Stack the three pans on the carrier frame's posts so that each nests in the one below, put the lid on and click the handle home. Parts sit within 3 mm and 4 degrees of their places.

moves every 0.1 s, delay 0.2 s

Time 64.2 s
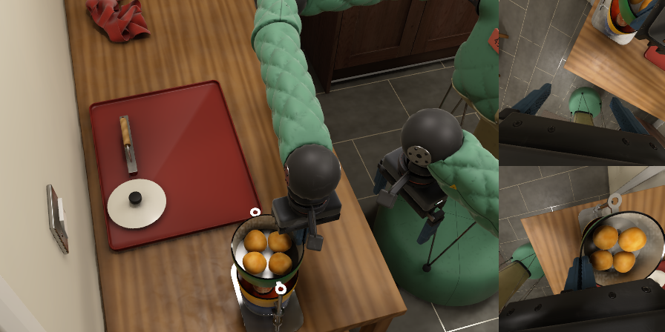C554 R521737378499600500404499472003e516691505 L564719381500600500448500586110e663718326

R500501501
R501501501
R501501502
R501501502
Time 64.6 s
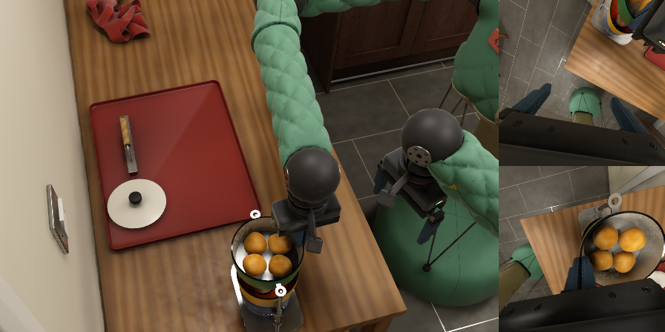C554 R521739378500600500404499472003e516692505 L564719381500600500448500586110e663718326

R500501502
R500500502
R500500502
R500501501500500501500
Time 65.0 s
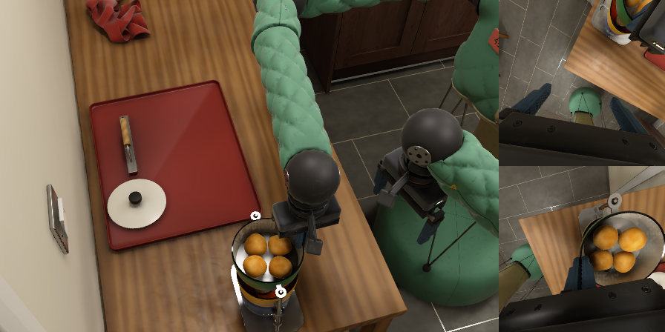C554 R521740378500600500404499472003e516693505 L564719381500600500448500586110e663718326

R500502501
R500503501
R500503502
R500503502
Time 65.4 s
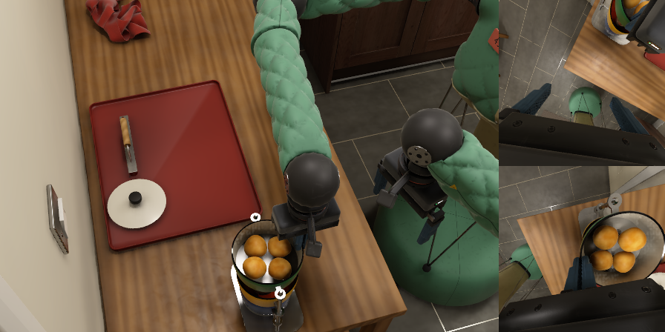C554 R521742378499600500404499472003e516694505 L564719381500600500448500586110e663718326

R500503501
R500504501
R500504502
R500504502
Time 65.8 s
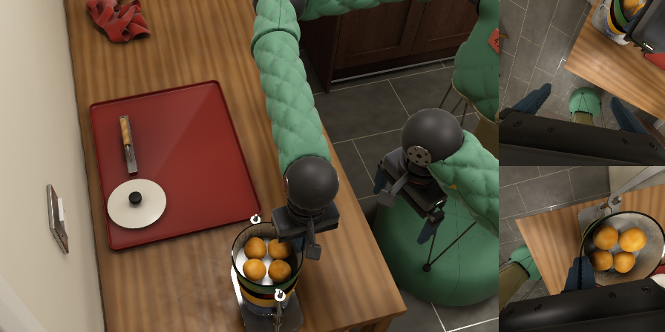C554 R521745378499600500404499472003e516695505 L564719381500600500448500586110e663718326

R500504502
R500504502
R500502502
R500500502
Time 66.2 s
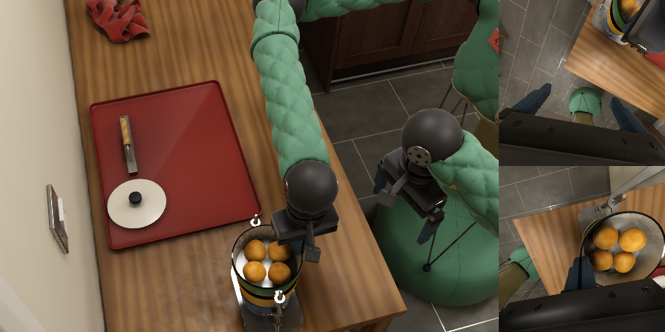C554 R521747378499600500404499472003e516697505 L564719381500600500448500586110e663718326

R500499501
R500500501
R500500501
R500500502
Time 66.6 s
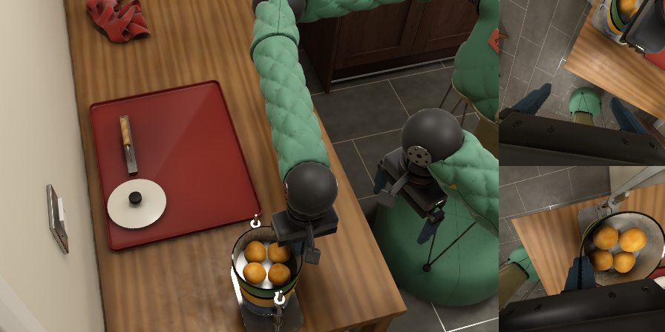C554 R521748378499600500404499472003e515697505 L564719381500600500448500586110e663718326

R500499502
R501499501
R500499501
R500500501
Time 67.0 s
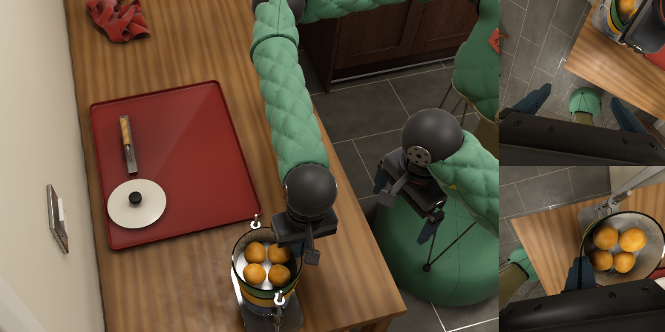C554 R521749378499600500404499472003e515698505 L564719381500600500448500586110e663718326

R500500502
R500500502
R500500502
R500500501
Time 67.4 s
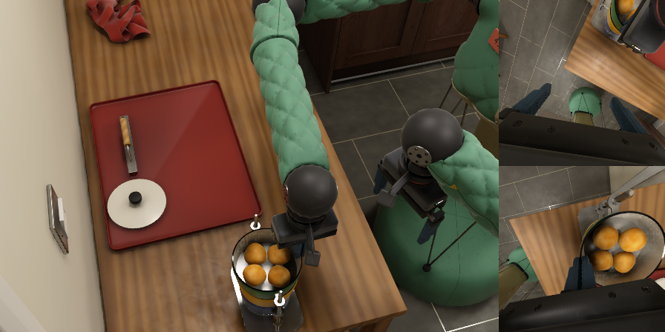C554 R521750378499600500404499472003e515698505 L564719381500600500448500586110e663718326

R500501501
R500500501
R500497502
hold
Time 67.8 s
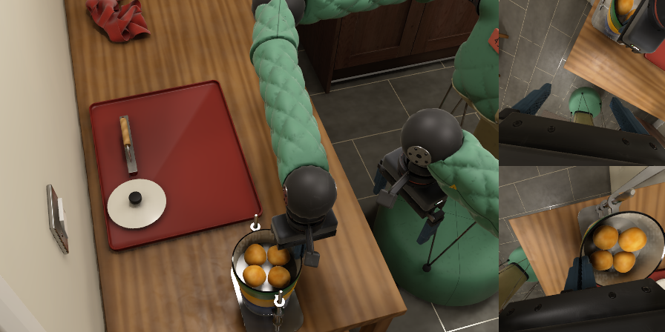C554 R521751378499600500404499472003e515698505 L564719381500600500448500586110e663718326

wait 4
R501499502
R502500502
R502500501
hold
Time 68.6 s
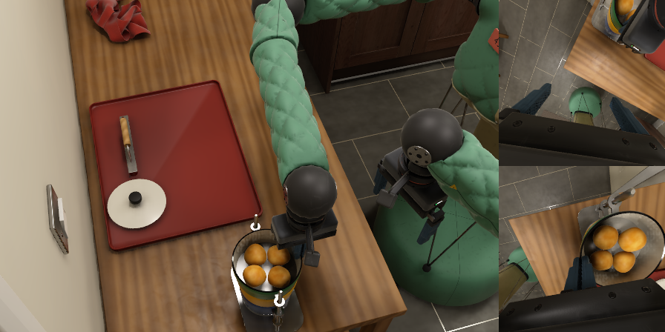C554 R521751378499600500404499472003e515698505 L564719381500600500448500586110e663718326

hold
R500498502 Le500498500
hold
hold
hold
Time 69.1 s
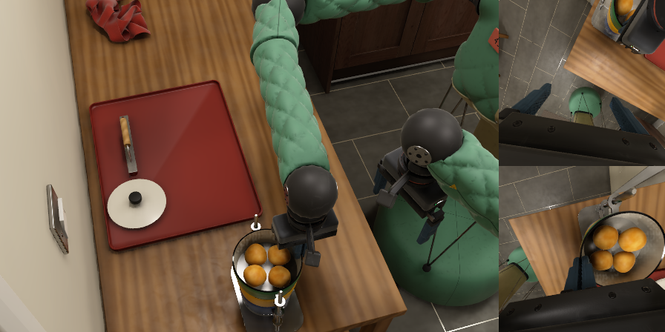C554 R521751378499600500404499472003e515698505 L564719381500600500448500586110e664716326

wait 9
R501498502500500500514
R501498502500500500513
hold
hold
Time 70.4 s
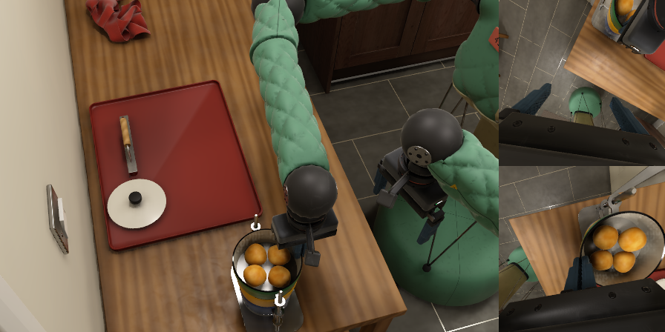C554 R522751379500600500404500472003e515698505 L564719381500600500448500586110e664716326

hold
R500499501
hold
hold
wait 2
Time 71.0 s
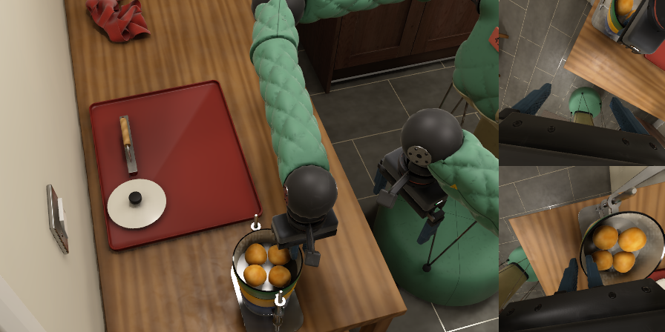C554 R522751378499600500404499472016e515698505 L564719381500600500448500586110e664716326

R501497502
R501496501
R500491501
R500486502
R499480503
R499477505
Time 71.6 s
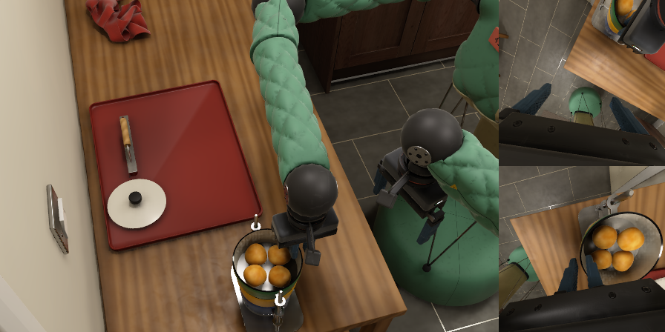C554 R521748378499600500404499472016e515696505 L564719381500600500448500586110e664716326

R497473508
R495471513
R489469519
R483471524
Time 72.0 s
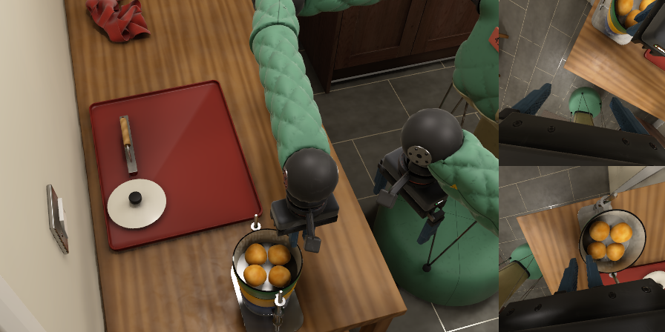C554 R520739380499600500404499472016e515693506 L564719381500600500448500586110e664716326

R477481529
R471490532500500500505
R466496530
R464497527500500499507
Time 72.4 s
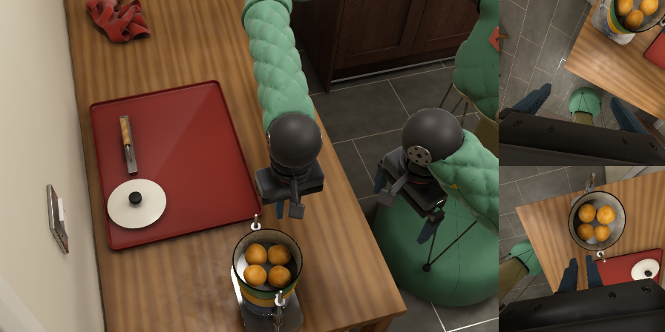C554 R511730392499600500404499472017e511688519 L564719381500600500448500586110e664716326

R463498524
R461499523500501500504
R461500522
R460501522500500500504
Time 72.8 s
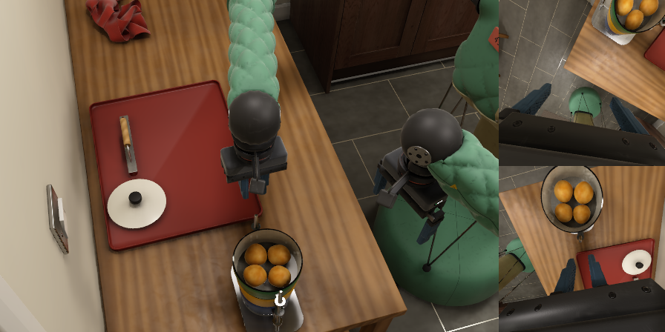C554 R495729402500600500404500472028e509690528 L564719381500600500448500586110e664716326

R461501521
R459501520500500500503
R459502520
R459504520500501501504
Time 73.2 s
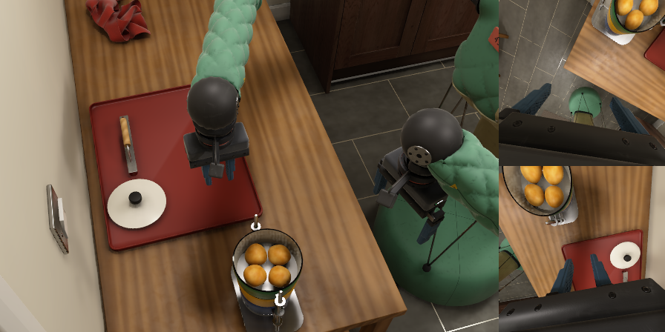C554 R480730410500600500404500472035e507691533 L564719381500600500448500586110e664716326

R458506519
R460508517500500500503
R460511516
R461514516500500500504
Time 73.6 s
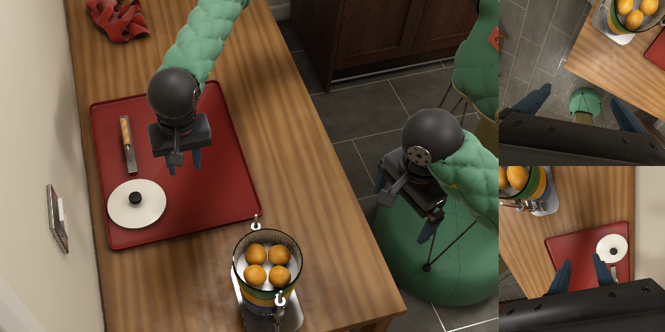C554 R462733417500600500404500473042e506692536 L564719381500600500448500586110e664716326

R463518516
R468522514
R472528511
R475532510
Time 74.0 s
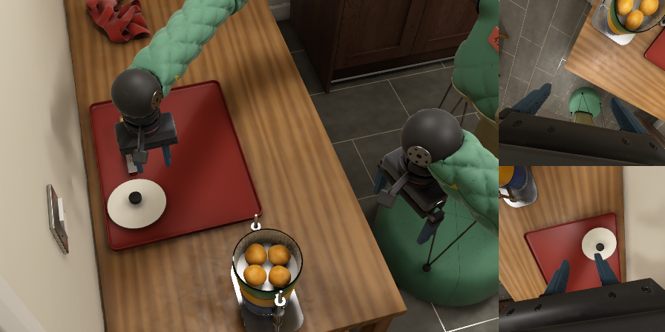C554 R445741424501600500404501473046e506697535 L564719381500600500448500586110e664716326

R479536510
R483536510
R487533509
R490530507
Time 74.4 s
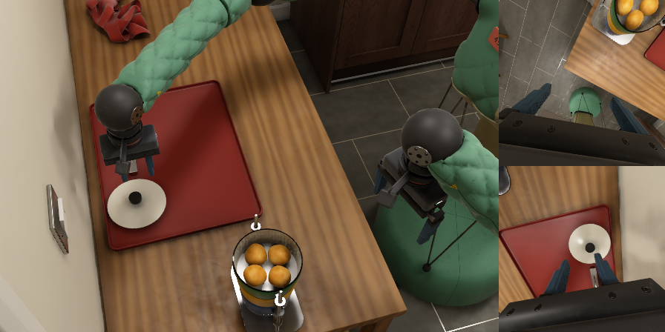C554 R435756427501600500404501473046e506705534 L564719381500600500448500586110e664716326

R493525505
R496523505
R498518503
R499513502
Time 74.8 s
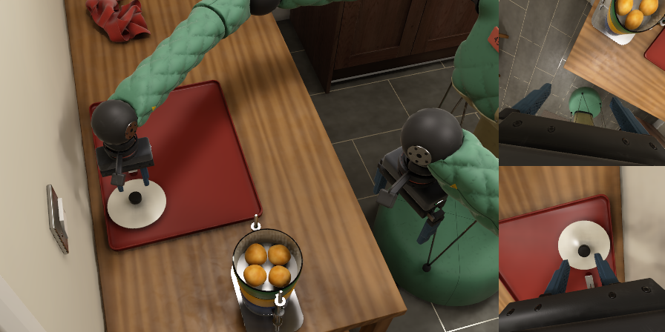C554 R432768429501600500404501473046e505711534 L564719381500600500448500586110e664716326

R499509502
R500504502
R500501501
hold
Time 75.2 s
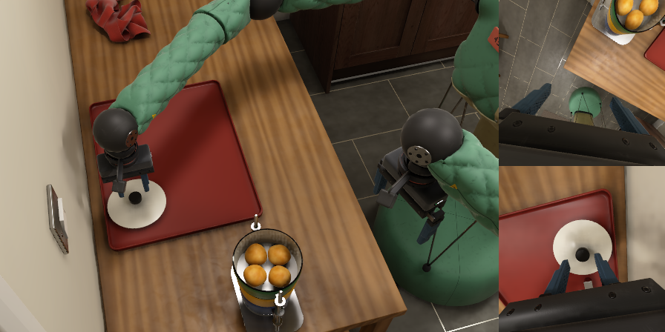C554 R431773430501600500404501473046e505713534 L564719381500600500448500586110e664716326

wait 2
R501499502500500500496
R501501502
R500503503499500501500
R500504502e502505487
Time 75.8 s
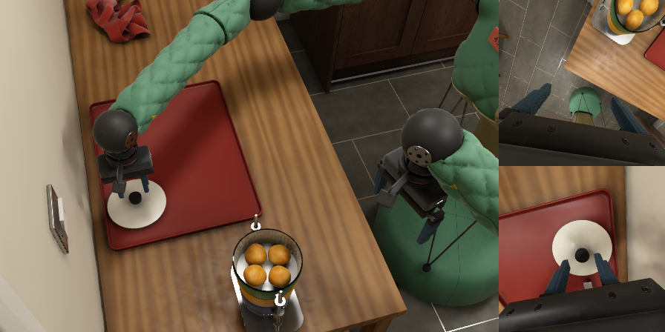C554 R431774430501600500404501473046e505713533 L564719381500600500448500586110e664716326

R500505502
R501504501
R501505502
R501505502
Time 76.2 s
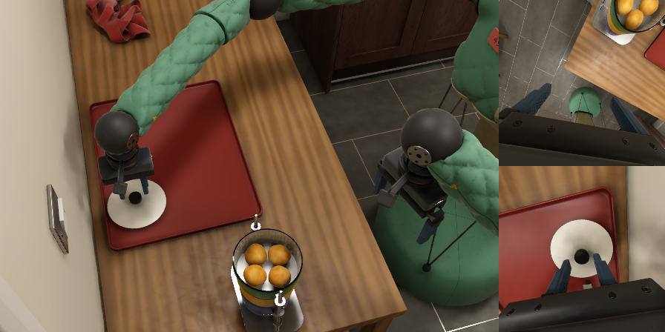C554 R430776430500600499404500473042e505714534 L564719381500600500448500586110e664717326

R501505501
R501505501
R501505501
R500504501
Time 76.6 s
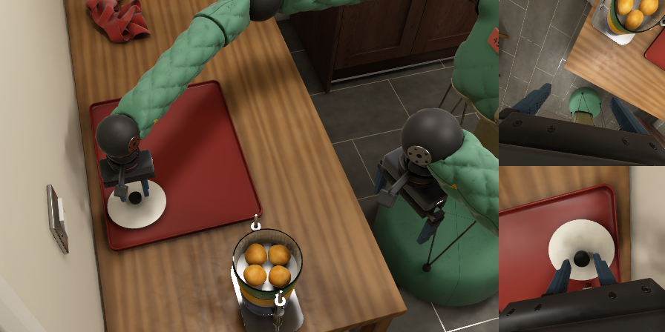C554 R430778430500600499404500473042e505715534 L564719381500600500448500586110e664717326

R501503501
R501503502
R501503502
R501503501
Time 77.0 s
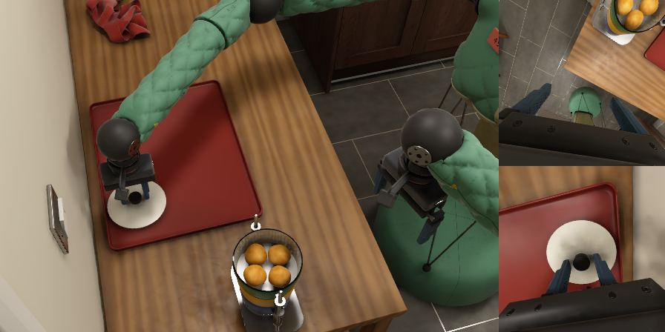C554 R431781430500600499404500473042e505716534 L564719381500600500448500586110e664717326

hold
R501500502
hold
hold
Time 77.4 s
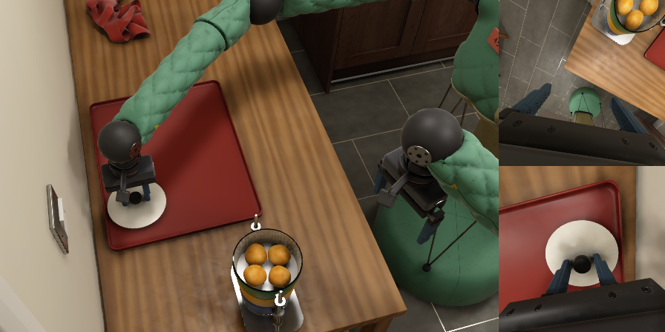C554 R431783430500600499404500473042e505717534 L564719381500600500448500586110e664717326

hold
R501499501500500500460
R501499501500500500460
R501498501500500500460
R501498502500500500465
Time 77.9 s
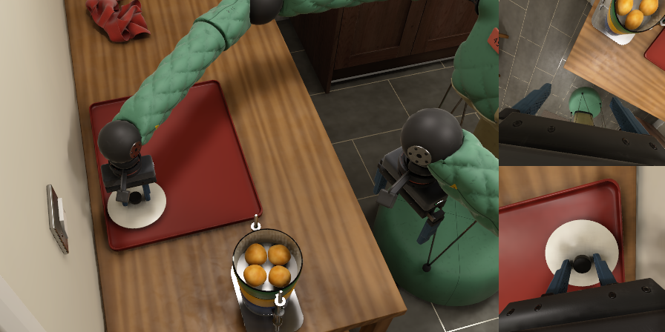C554 R431783430500600499404500473042e505717534 L564719381500600500448500586110e664717326

hold
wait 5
R500496501
R500493501
R501489500
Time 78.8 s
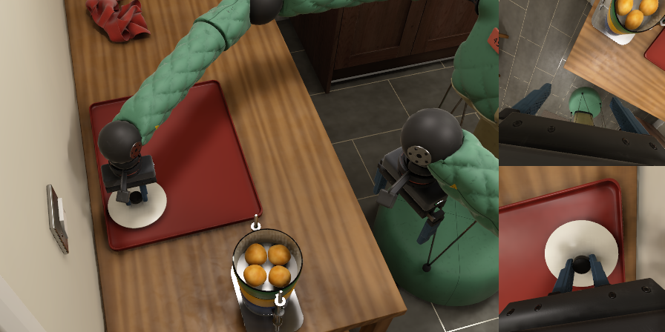C554 R431783430500600500404500473028e505717534 L564719381500600500448500586110e664717326

R502485500
R502480500
R501476501
R501470501
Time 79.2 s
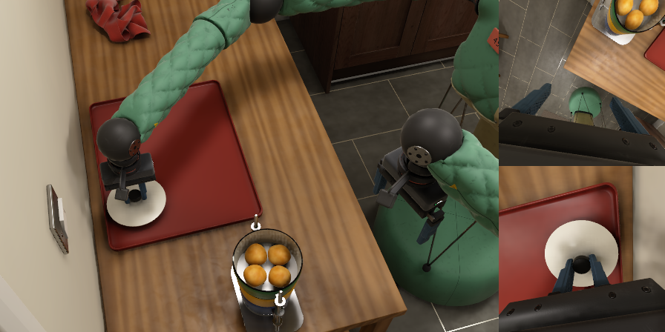C554 R431778430500600500404500473028e505714534 L564719381500600500448500586110e664717326

R502466501
R504461499
R506458496
R509456494
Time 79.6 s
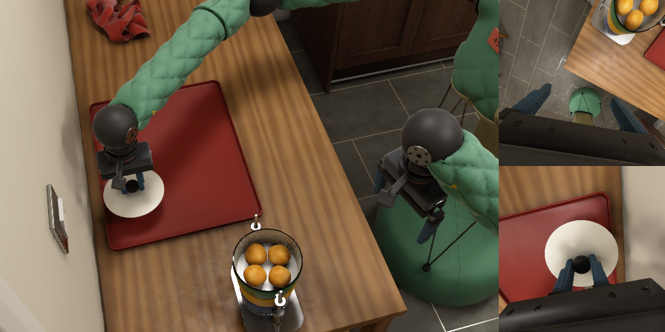C554 R431766429500600499404500473028e505708534 L564719381500600500448500586110e664717326

R512455493
R516453492500501500500
R518455490
R523459486
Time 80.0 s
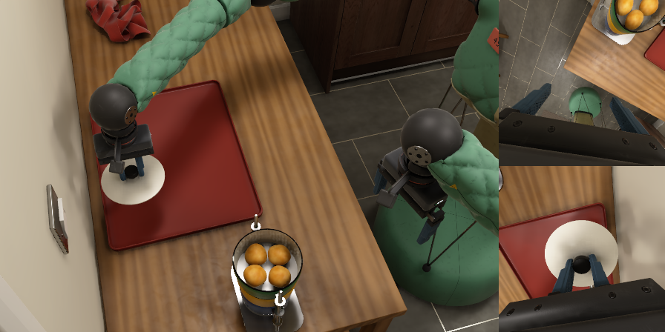C554 R435748426500600499404499473028e506699533 L564719381500600500448500586110e664717326

R528465482
R531470479
R533474478
R536479476
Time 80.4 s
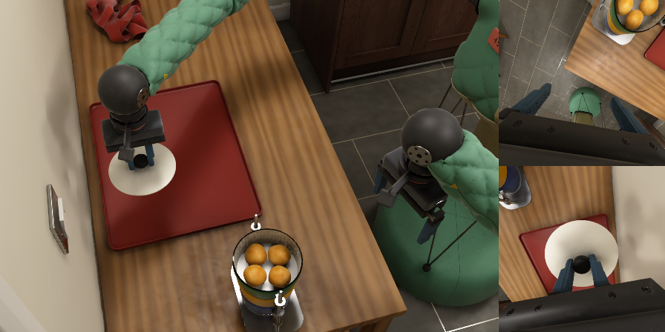C554 R445733419500600499404499473028e508692529 L564719381500600500448500586110e664717326

R537481475
R537484474
R536488474
R537492475
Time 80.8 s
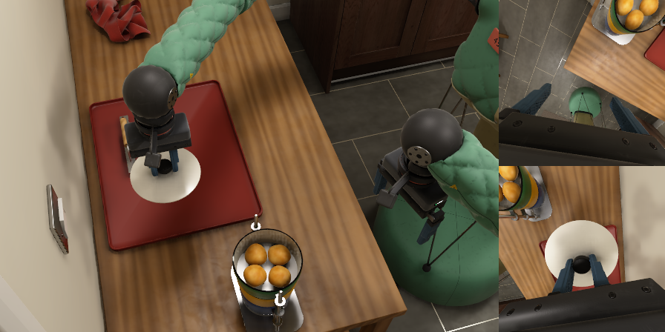C554 R460724408499600500404499474028e510688524 L564719381500600500448500586110e664717326

R537493477
R538494475e510497473
R538494472e512497469
R539495472e512501467
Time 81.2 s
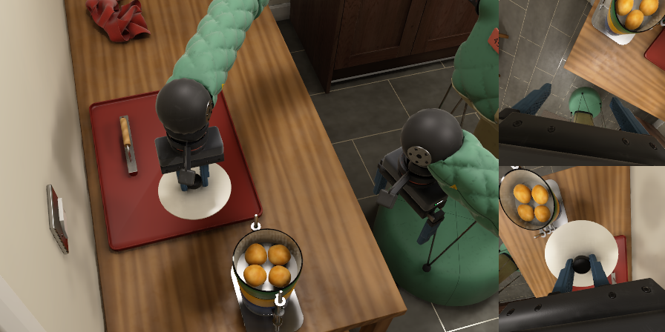C554 R475721397500600500404500473028e513685517 L564719381500600500448500586110e664716326

R540499473
R539502473
R538504472
R534506474
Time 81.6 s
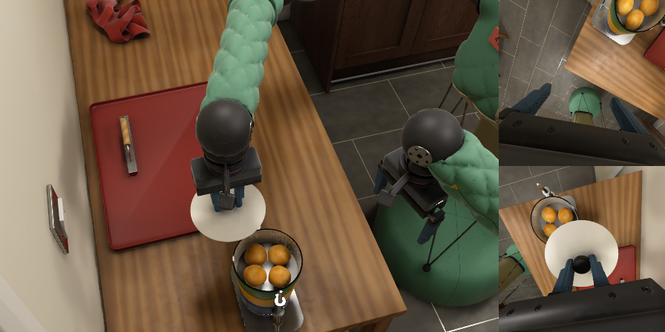C554 R489721386500600500404499473028e516684509 L565719381500600500448500586110e664716326

R530510478
R519519488
R509527498
R502527503
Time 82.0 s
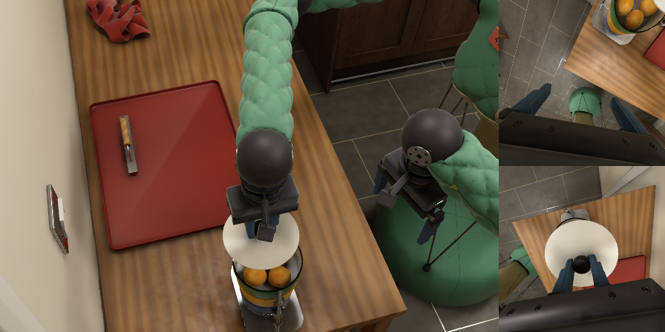C554 R505725373500600500404499473028e520687499 L565719381500600500448500586110e664716326

R500523503
R500518502
R501514502
R501508502
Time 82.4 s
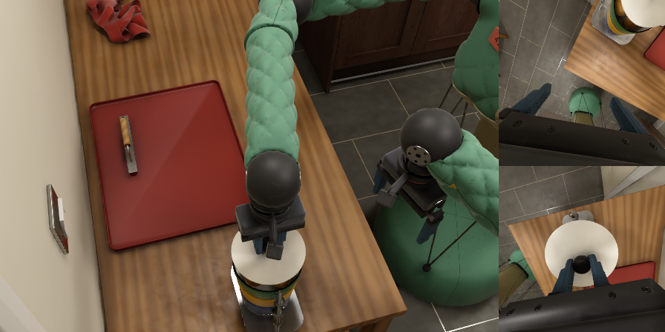C554 R506737373500600500404500474028e519692500 L564719381500600500448500586110e664716326

R501504502
hold
hold
hold
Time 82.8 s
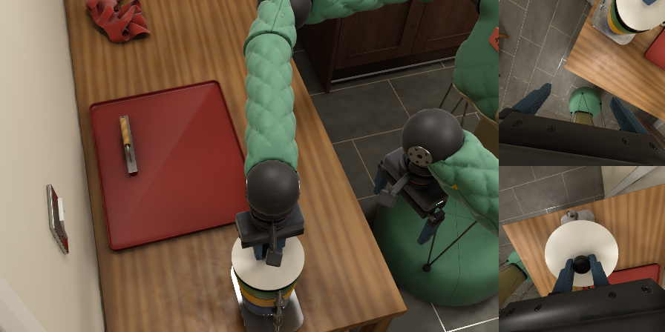C554 R506741373500600500404500473028e518694500 L565719381500600500448500586110e664716326

hold
R500499502
R500500503
R500501503
R500500502
R500500502
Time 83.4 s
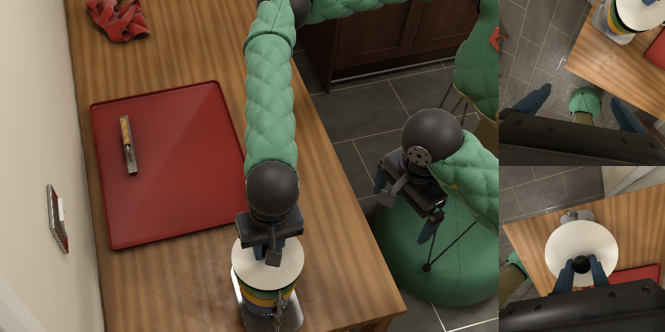C554 R506741374500600500404500473028e518694501 L564719381500600500448500586110e664716326

R500500502
R500500502
R500500502
R500500502
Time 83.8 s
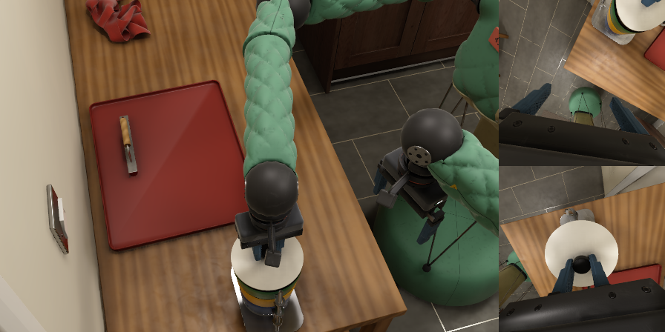C554 R505742374500600500404500473028e518695501 L564719381500600500448500586110e664716326

R501500502
R501500502
R501500502
R500501502
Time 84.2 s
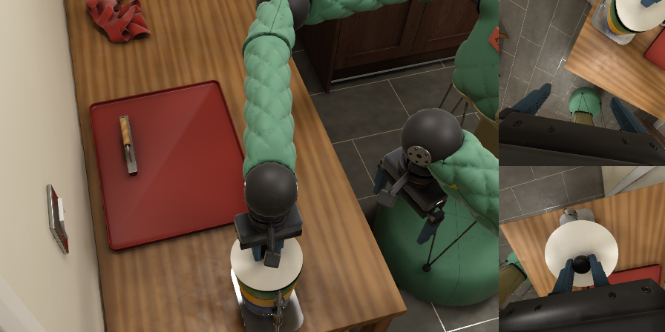C554 R505743374500600500404500473028e518695501 L564719381500600500448500586110e664716326

R500501501
R501501501
hold
R501500502
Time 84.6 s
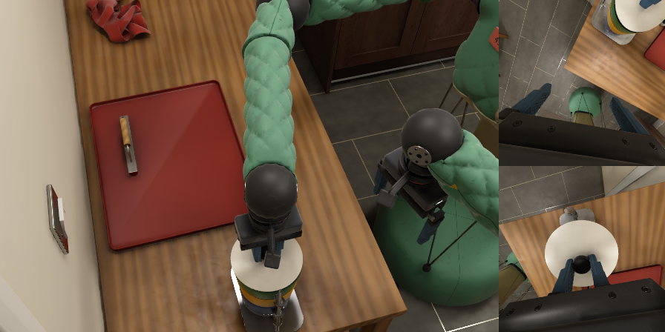C554 R505744374500600499404500473028e518696501 L564719381500600500448500586110e664716326

R501499502
R501500502
hold
R500501502
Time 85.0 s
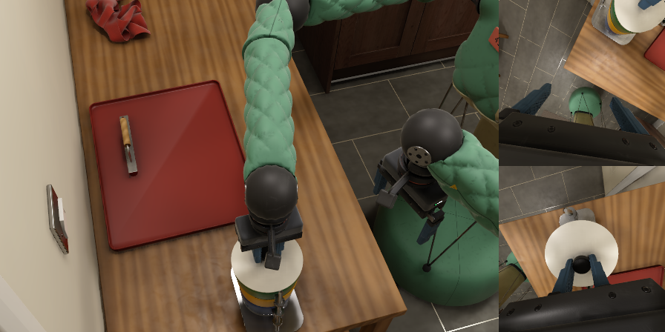C554 R505745374500600500404500473028e517696501 L564719381500600500448500586110e664716326

R500502502
R501498502
hold
hold
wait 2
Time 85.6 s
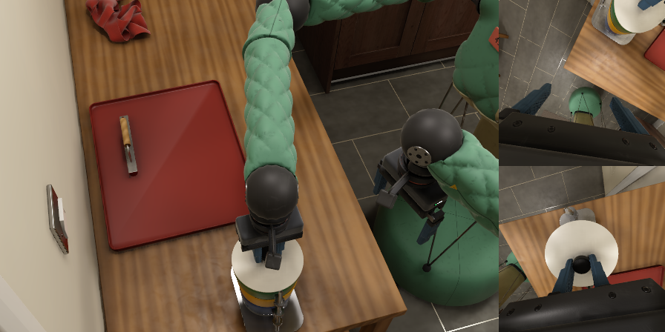C554 R506745374500600500404500473028e517696501 L564719381500600500448500586110e664716326

hold
R501500501
R501501500
R501503500
R500505501
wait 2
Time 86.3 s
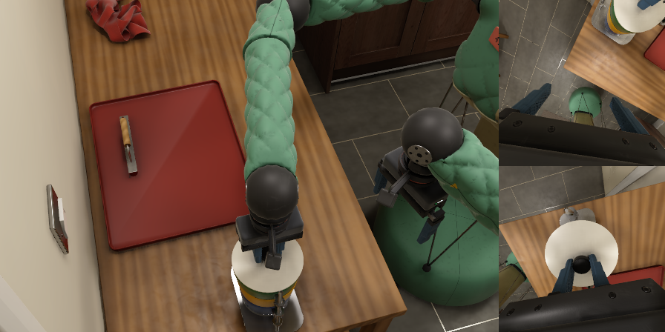C554 R506745374500600499404500474028e518696501 L565719381500600500448500586110e664716326

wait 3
R501503501
R502501500500500500515
R501500501
R501499502
